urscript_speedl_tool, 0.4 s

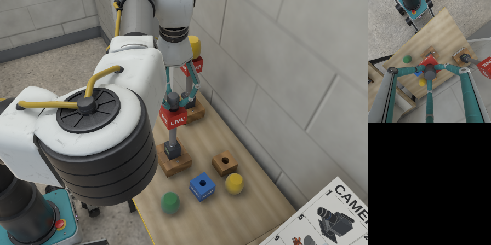R -9 573 538, 0 100 0, 65 0 76, 28, tips 0 -20 198, 19 10 199, -17 10 199. Camera 864, 3 77 63, 100 -3 0

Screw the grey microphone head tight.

speedl(in_tool([0.003, -0.002, 0.002, 0.00, 0.00, 2.17]), a=5)
rq_move(236)
set_thumb([0.000, 0.000, 0.000])
set_index([-0.002, 0.001, 0.000])
set_middle([0.000, 0.000, 0.000])
